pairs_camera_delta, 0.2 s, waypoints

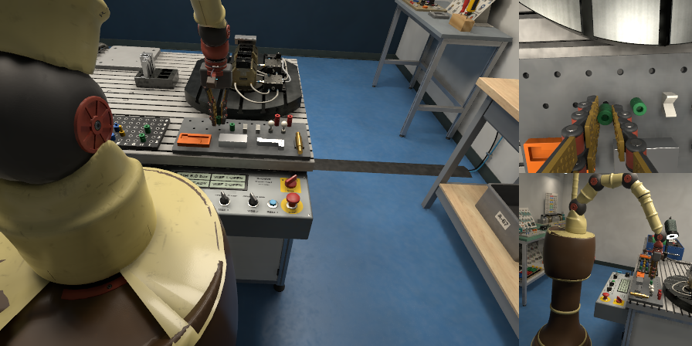R -136 -184 999, -5 73 68, 100 5 2, 16. Base. Camera 1505, 4 -74 -67

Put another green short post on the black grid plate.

position x=-23 y=-13 z=-8 rotation rx=-0.1 ry=+0.0 rz=+0.0 grip=-16 | base forward=+0 left=+0 turn_left=+0.0
